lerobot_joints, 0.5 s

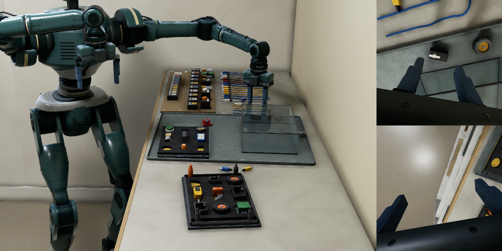R joints 111 22 -92 87 -71 97 -114, 465 -64 269, 0 0 -100, 0 100 0, 110. L joints 79 82 -86 74 90 -83 -68, 404 599 78, 1 0 -100, 86 52 1, 49. Torso joints 355. Base. Camera 2046 -583 772, -82 44 -37, 47 88 0
{"right_j1.pos": 110.7, "right_j2.pos": 22.2, "right_j3.pos": -91.8, "right_j4.pos": 87.0, "right_j5.pos": -71.1, "right_j6.pos": 96.9, "right_j7.pos": -114.3, "right_grip.pos": 100, "left_j1.pos": 79.1, "left_j2.pos": 82.2, "left_j3.pos": -85.6, "left_j4.pos": 73.5, "left_j5.pos": 90.3, "left_j6.pos": -83.0, "left_j7.pos": -67.7, "left_grip.pos": 45, "t1.pos": 355.4, "forward.pos": 0.0, "left.pos": 0.0, "turn_left.pos": 0.0}

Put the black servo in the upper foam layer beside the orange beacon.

{"right_j1.pos": 110.7, "right_j2.pos": 22.1, "right_j3.pos": -91.8, "right_j4.pos": 87.0, "right_j5.pos": -71.1, "right_j6.pos": 96.9, "right_j7.pos": -114.3, "right_grip.pos": 100, "left_j1.pos": 73.5, "left_j2.pos": 80.3, "left_j3.pos": -87.6, "left_j4.pos": 71.5, "left_j5.pos": 91.4, "left_j6.pos": -76.0, "left_j7.pos": -67.5, "left_grip.pos": 45, "t1.pos": 355.4, "forward.pos": 0.1, "left.pos": -0.1, "turn_left.pos": 0.0}
